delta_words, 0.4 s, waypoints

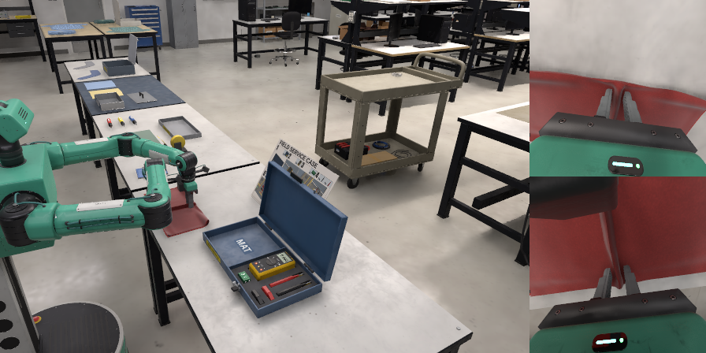R -432 928 1446, 0 100 0, 48 0 -87, 23. L -317 928 1509, 0 100 0, 48 0 -88, 22. Base. Camera 942, 1 46 89, 100 -2 0

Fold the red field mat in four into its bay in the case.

R down 3 tipaway 0 close 10 L down 2 tipaway 0 close 7 B501500500
